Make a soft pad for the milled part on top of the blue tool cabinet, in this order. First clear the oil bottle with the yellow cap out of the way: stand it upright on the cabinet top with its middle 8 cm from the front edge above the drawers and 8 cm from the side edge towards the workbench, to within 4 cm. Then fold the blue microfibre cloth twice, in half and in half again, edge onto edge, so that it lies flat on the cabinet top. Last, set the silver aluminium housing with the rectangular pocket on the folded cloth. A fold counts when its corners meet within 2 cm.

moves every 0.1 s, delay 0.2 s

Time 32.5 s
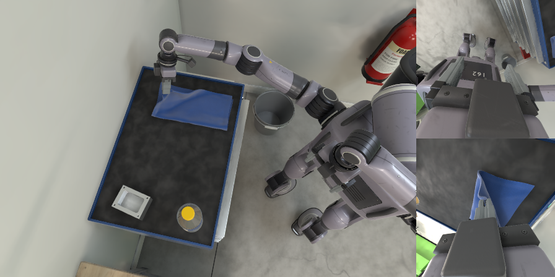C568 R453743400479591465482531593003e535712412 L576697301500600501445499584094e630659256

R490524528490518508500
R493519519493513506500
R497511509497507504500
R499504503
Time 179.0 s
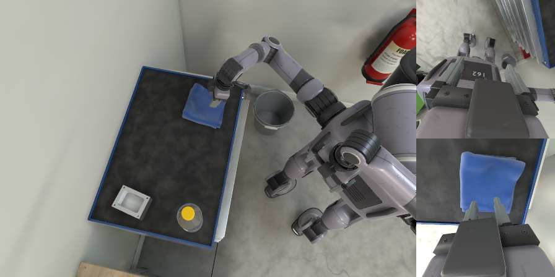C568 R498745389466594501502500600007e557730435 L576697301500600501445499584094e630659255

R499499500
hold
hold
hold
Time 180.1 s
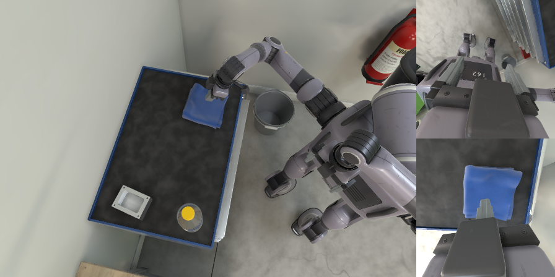C568 R496745389463593500503501600000e557730435 L576697300500600501445499584094e630659255

R496502493498497500500e497504498
R495503493498497500500e497502498
R494502491497496501500e497502498
R494502489497495501500e497502498
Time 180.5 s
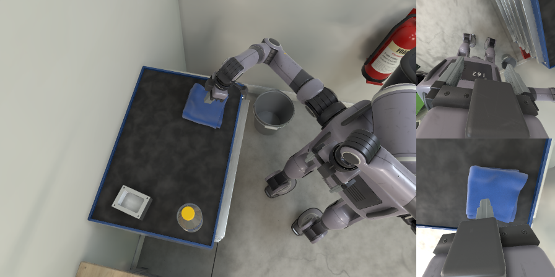C568 R494746386462593497499503600000e556731434 L576697300500600501445499584094e630659255

R494502488497495501500e496501497
R493501487497495501500e496502497
R493503487497495501500e495503496
R492502486497494502500e495503496
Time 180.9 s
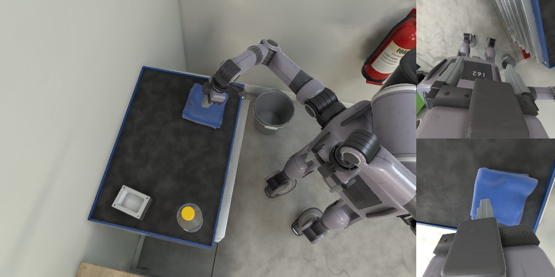C568 R492747382461592490492507599000e555732433 L576697301500600501445499584094e630659255

R492501485497494502500e495503496
R492500484497494502500e494500496
R492500484497493503500e494502495
R492500484497493503500e494501495
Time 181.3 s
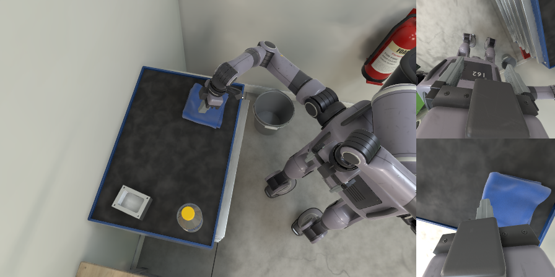C568 R488747376460590483483511598000e552732431 L576697301500600501445499584094e630659255

R491498483497493503500e493500494
R491498482497493503500
R491497483497493504500e493498494
R491497483498494504500e494496496
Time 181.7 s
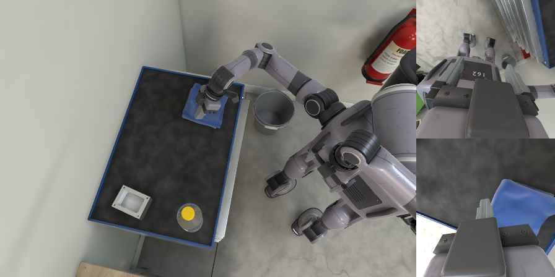C568 R485747368459588476473513595000e549732429 L576697301500600501445499584094e630659255

R491496484498494504500e494494496
R491495484498494504500e494495495
R492495486498494504500e495495496
R492495486499494504500e496493498
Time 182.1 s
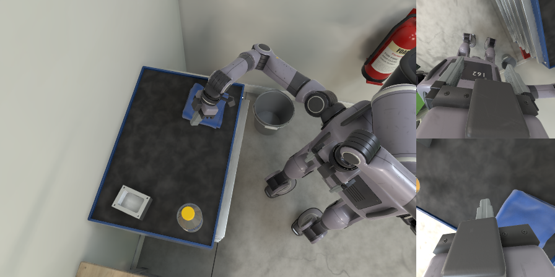C568 R481745361456585469463514592000e547731427 L576697300500600501445499584094e630659255

R491494488499494505500e496492498
R491493489499495505500e496493497
R492494490499496505500e496495497
R492494490500496505500e497493498
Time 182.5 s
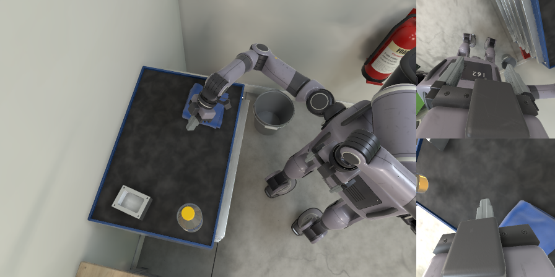C568 R477743356454581464454513588000e545728426 L576697300500600501445499584094e630659255

R492494492500496505500e497492499
R492493494500496505500e499492499 Le500500500
R492494496500497504500e499493499 Le500503501
R492493496500497504500e499494498
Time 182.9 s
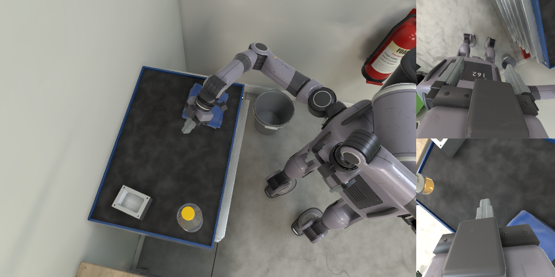C568 R474740352451578462448509585000e544725425 L576697300500600501445499584094e630659255

R493493496500497504500e500493499 Le500500500
R494494498500498504500e501493499
R494494499500499504500e502494500
R494495499500499503500e500494499
